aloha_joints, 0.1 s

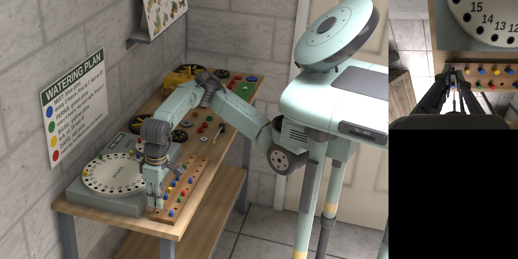R joints 12 108 -79 114 -69 92 -90, 510 322 64, 0 0 -100, 25 -97 0, 11. Torso joints 597. Base. Camera -244 1309 1045, 46 -73 -51, -84 -54 2
[0.205, 1.884, -1.382, 1.988, -1.210, 1.607, -1.577, 0.09, 0.597, 0.000, 0.000, 0.000]

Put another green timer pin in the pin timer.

[0.191, 1.915, -1.345, 1.883, -1.174, 1.667, -1.646, 0.00, 0.597, 0.000, 0.000, 0.000]
